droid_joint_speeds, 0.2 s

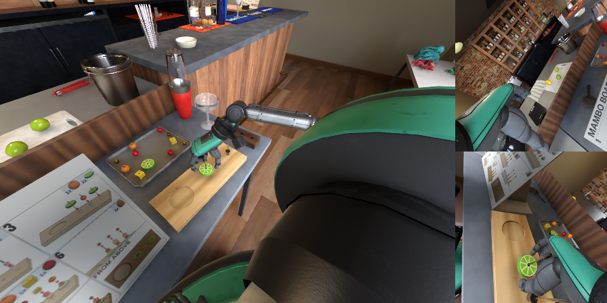R joints -1 69 -9 121 87 -60 -31, 365 -238 58, -7 2 -100, 52 86 -2, 37, tips 15 11 125, 15 82 125, 6 44 69, -10 40 61, -21 40 55. L joints 84 121 -39 123 115 -67 -7, 320 422 454, 35 10 -93, -91 28 -31, 96, tips 15 12 123, 21 -106 124, 4 -106 125, -13 -107 122, -28 -104 102. Torso joints 332. Base. Head -43 46. Camera 79 -55 508, 48 -47 -74, -68 -73 3

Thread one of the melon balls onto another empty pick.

[0.02, 0.07, 0.09, 0.06, 0.08, -0.05, 0.06, 0.61, 0.000, 0.000, 0.000, 0.000, 0.000, 0.000, 0.000, -0.003, 0.013, 0.000, 0.000, 0.009, -0.002, -0.004, 0.014, 0.00, 0.00, 0.00, 0.00, 0.00, 0.00, 0.00, 0.00, 0.000, 0.000, 0.000, 0.000, 0.000, 0.000, 0.000, 0.000, 0.000, 0.000, 0.000, 0.000, 0.000, 0.000, 0.000, 0.000, 0.000, 0.000, 0.00, 0.00, 0.00]
